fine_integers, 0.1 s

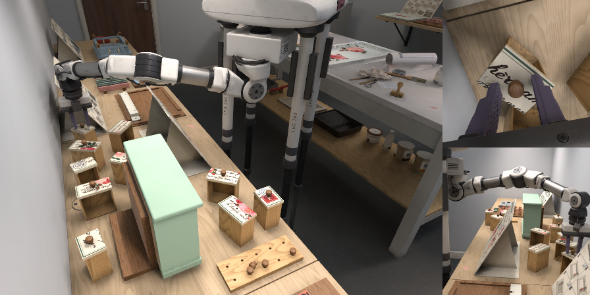R 530 -606 121, 1 0 -100, -82 58 -1, 36. Base. Camera 1205 406 718, -73 -40 -55, -48 88 0
52986,-60646,12068,-14453,27844,-66,3624,0,0,0

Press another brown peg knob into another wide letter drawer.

52989,-60644,12090,-14454,27842,-80,3634,-5,9,1
